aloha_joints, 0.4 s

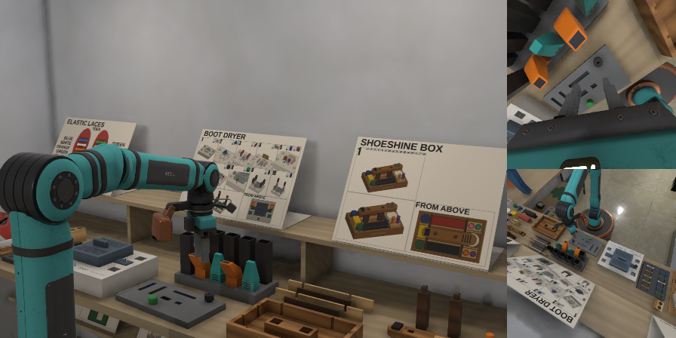R joints 11 -4 108 0 76 -142, 596 -106 927, 0 1 -100, -76 -65 -1, 40. Camera -790 -626 1461, 95 25 -19, 26 -97 0
[0.198, -0.078, 1.883, 0.007, 1.332, -2.484, 0.37]

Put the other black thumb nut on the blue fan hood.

[0.238, -0.073, 1.941, -0.001, 1.269, -2.660, 0.37]
